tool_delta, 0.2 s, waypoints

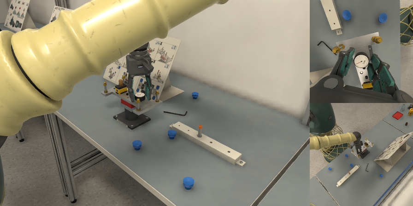R -58 440 863, 0 100 0, -97 0 -24, 48. Camera 576, 0 48 87, 100 1 0

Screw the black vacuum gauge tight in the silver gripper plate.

R500500499500500502487
